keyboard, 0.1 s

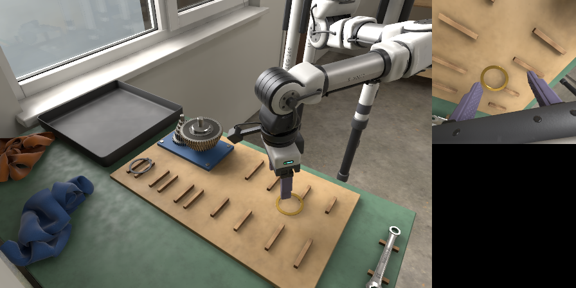R 126 466 460, 12 99 6, -14 -4 99, 75. Camera 545, -2 62 78, 100 3 0

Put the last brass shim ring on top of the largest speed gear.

> d5 f8 s5 q2 l1
